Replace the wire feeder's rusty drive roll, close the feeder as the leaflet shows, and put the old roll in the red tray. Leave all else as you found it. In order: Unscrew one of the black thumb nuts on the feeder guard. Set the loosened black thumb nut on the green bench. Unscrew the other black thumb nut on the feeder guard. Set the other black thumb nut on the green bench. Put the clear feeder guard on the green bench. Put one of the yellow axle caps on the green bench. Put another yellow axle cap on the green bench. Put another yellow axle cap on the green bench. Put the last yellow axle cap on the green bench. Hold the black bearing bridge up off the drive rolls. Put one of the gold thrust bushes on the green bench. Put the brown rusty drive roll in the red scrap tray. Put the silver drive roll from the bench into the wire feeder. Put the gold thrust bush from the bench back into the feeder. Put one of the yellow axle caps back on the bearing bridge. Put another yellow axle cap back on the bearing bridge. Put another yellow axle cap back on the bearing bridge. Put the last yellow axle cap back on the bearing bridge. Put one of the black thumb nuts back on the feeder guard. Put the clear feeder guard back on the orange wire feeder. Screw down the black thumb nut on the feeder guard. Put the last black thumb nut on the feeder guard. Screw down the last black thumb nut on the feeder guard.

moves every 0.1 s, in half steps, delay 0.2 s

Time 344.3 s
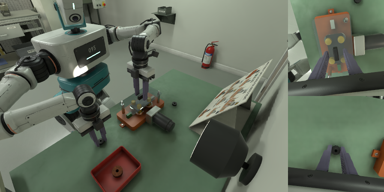C540 R444644340501600501570498571026e383576303 L492613392501600501575500434044e509555463

L515456503
R500498500 L534460508
R500492500 L560482513500502500500
R500482500 L577500517
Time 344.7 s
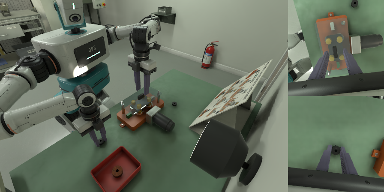C540 R444644340501600501570498571026e383576303 L496604393501600501575500434044e508551464

R500472500 L583506520
R500460500 L586506522500502498500
R500450500 L588506521
R500440500 L588508521500502500500
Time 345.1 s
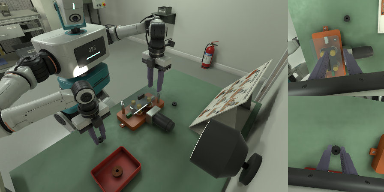C540 R444638340502600501570498571026e383574303 L514605397501600501574500433044e510553469

R500430502 L586512522
R504422507 L580524521500502498500
R510422520 L565548518
R519430537e554468506 L545568512
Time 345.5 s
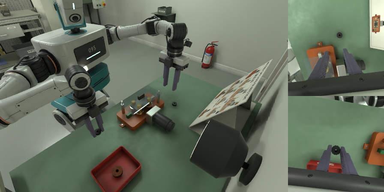C540 R444623341502600501570498571026e386569303 L533608402501600501573500432044e511556470

R531450555e569464511 L524574506
R538468568 L507570503
R541482573e582472523 L502562500
R543490575e575464528 L500550498
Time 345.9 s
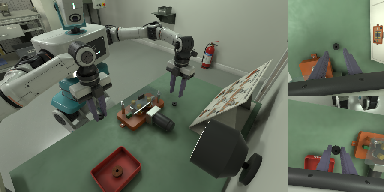C540 R450611352501600500570499571026e401562305 L539623404501600501573500432044e513564472

R544494577e572464533 L500538498
R543494575 L502526498
R538494568 L502514500
R532500559 L500506500
